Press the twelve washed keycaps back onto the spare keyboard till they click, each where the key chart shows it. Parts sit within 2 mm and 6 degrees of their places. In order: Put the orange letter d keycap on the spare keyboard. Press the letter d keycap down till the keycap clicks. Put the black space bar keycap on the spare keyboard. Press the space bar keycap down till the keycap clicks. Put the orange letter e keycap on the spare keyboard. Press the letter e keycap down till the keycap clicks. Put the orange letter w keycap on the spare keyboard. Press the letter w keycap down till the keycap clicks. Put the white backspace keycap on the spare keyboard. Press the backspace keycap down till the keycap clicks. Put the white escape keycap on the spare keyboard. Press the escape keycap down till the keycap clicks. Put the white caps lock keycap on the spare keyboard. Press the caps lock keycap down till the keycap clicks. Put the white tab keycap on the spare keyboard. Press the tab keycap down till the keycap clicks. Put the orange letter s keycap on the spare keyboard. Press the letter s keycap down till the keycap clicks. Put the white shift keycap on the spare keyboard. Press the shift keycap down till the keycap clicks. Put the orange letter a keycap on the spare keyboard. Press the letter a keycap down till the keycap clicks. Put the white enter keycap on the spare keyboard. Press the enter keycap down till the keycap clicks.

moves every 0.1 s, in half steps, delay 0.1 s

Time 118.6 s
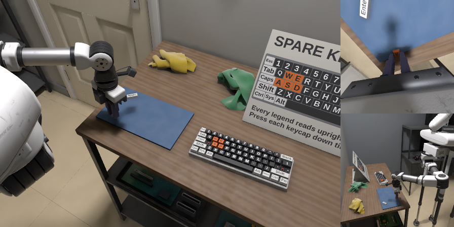C549 R450677408496600495569499428015e366605391

R571480475500576500500
R572484474500576500500
R572488474500576500500
R572490474500576500500e573504537
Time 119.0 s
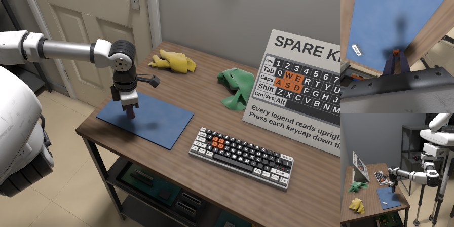C549 R466672403493600498520500402015e380602401

R573492474500576500500
R574494473498576499500
R572494474498576499500
R573498472500576500500
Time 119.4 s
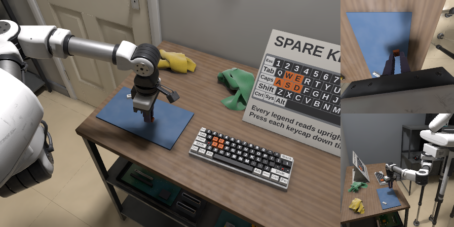C549 R482671398493600502464499407015e396602409

R574500473501576498500
R573498472501576498500
R571498471500576500500
R573500472500576500500
